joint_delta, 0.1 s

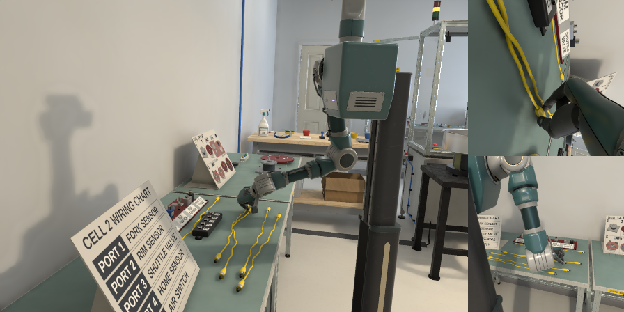R joints -19 12 -7 94 -48 -71 38, 307 -357 15, -32 -63 -71, 90 -45 -1, 1, tips 15 35 124, 16 57 125, 6 45 63, -10 42 56, -22 42 50. Torso joints 915. Base. Camera 459 1193 535, -5 -98 -18, -100 4 3

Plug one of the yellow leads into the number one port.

R501500500501500499499499t500499500i500501500m500500500r500500500l501500500 B500500500
